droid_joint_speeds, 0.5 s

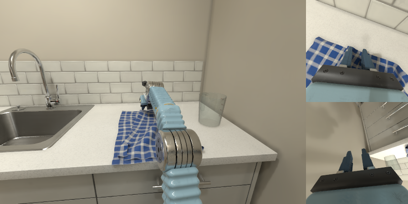R joints -36 10 35 83 -23 69 16, 306 139 990, 37 53 -76, -82 58 0, 30. L joints 67 3 -30 57 -2 50 -172, 6 847 945, -15 76 -63, 98 20 0, 29. Torso joints 254. Camera -21 95 1204, 9 95 -29, 100 -9 0

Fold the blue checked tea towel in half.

[0.00, 0.00, 0.00, 0.00, 0.00, 0.00, 0.00, 0.68, 0.01, 0.00, 0.01, 0.05, 0.02, -0.05, -0.02, 0.69, 0.000]
